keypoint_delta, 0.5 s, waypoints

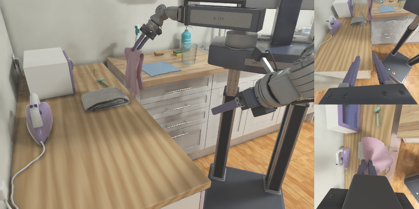R -118 325 1236, -62 77 -15, 71 63 33, 9. L 172 290 532, -38 63 68, 88 0 48, 40. Camera 1472, 0 47 89, 100 0 0

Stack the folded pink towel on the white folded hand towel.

R470514487542537519541522518 L500500500
